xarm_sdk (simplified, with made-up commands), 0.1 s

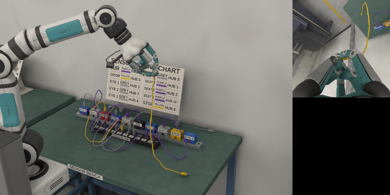R 328 -418 582, 30 -50 -81, 93 -4 37, 24, tips 0 23 110, 8 -4 143, -16 -18 82, -10 8 145, -23 -8 148. Base. Camera -739 -1058 1034, 78 48 -40, 52 -85 -3
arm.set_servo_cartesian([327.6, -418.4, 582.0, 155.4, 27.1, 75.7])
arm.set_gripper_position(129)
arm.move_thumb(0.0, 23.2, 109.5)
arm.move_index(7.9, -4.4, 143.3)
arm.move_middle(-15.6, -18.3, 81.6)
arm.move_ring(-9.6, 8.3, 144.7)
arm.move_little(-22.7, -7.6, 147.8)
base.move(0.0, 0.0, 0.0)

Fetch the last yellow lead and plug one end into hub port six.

arm.set_servo_cartesian([327.9, -418.2, 559.1, 155.3, 27.1, 75.7])
arm.set_gripper_position(47)
arm.move_thumb(0.0, 27.8, 100.2)
arm.move_index(-3.3, 2.3, 134.7)
arm.move_middle(-12.6, -16.7, 93.2)
arm.move_ring(-1.3, 1.8, 139.0)
arm.move_little(-22.6, -7.7, 147.9)
base.move(0.1, 0.0, 0.0)
